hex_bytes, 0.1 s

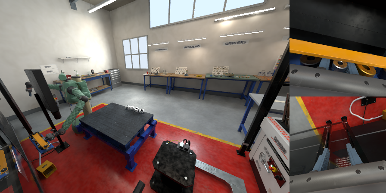R -2121 550 1631, -14 97 -22, 85 0 -53, 46. L -1232 822 799, -53 -9 -84, -85 0 53, 31. Base. Camera 1537, -2 39 92, 100 5 0

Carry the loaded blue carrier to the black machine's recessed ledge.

8008008008008008009538058027FF800800800B808047FA801
